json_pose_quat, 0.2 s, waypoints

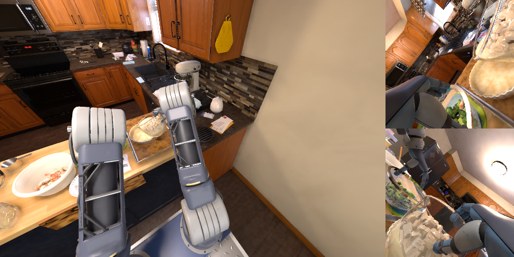R 791 -234 1171, 39 37 -84, 65 54 54, 38, tips 11 20 107, 18 70 91, 4 71 93, -11 69 91. L 823 15 1140, 25 -7 -97, -93 25 -26, 81, tips 13 10 103, 18 -89 104, 3 -89 105, -11 -90 102. Camera 133 -47 1701, 60 -41 -69, -56 -83 0
{"right": {"position": [0.791, -0.234, 1.171], "rotation": [0.104, 0.405, 0.870, 0.260], "gripper": 0.038, "thumb": [0.011, 0.020, 0.107], "index": [0.018, 0.070, 0.091], "middle": [0.004, 0.071, 0.093], "ring": [-0.011, 0.069, 0.091]}, "left": {"position": [0.823, 0.015, 1.140], "rotation": [0.079, -0.603, 0.787, -0.103], "gripper": 0.081, "thumb": [0.013, 0.010, 0.103], "index": [0.018, -0.089, 0.104], "middle": [0.003, -0.089, 0.105], "ring": [-0.011, -0.090, 0.102]}}

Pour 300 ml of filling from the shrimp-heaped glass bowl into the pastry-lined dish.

{"right": {"position": [0.797, -0.236, 1.179], "rotation": [0.108, 0.404, 0.869, 0.264], "gripper": 0.023, "thumb": [0.011, 0.053, 0.096], "index": [0.019, 0.068, 0.088], "middle": [0.004, 0.070, 0.094], "ring": [-0.011, 0.066, 0.089]}}
